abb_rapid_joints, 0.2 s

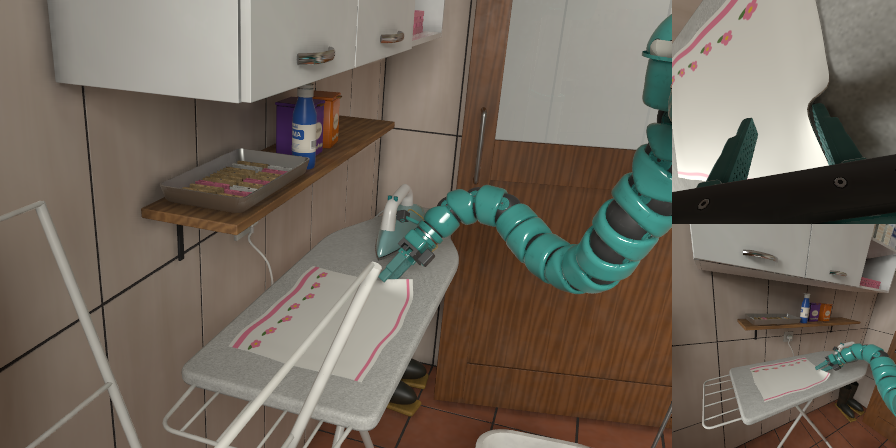R joints 37 9 8 23 60 -34 -12, 631 -384 912, 53 45 -72, 0 -85 -53, 55. Torso joints 775. Camera 272 985 1567, 32 -88 -35, -94 -35 4
MoveAbsJ [37.1,9.2,8.0,22.6,60.0,-34.0,-11.7], vmax, fine, tool0;
g_MoveTo 54.7;
Set_torso [775.1];

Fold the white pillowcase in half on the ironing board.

MoveAbsJ [37.0,9.3,8.1,22.3,59.9,-33.8,-12.8], vmax, fine, tool0;
g_MoveTo 37.4;
